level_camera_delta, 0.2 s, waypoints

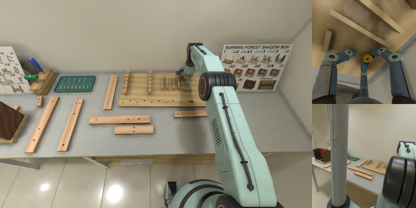R 212 702 671, 0 99 10, 0 -10 99, 42, tips 0 -29 147, 25 15 147, -26 14 146. Base. Camera 742, 0 84 55, 100 0 0

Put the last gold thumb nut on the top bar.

R499503500500500500499i500500500m501499500 B500500500
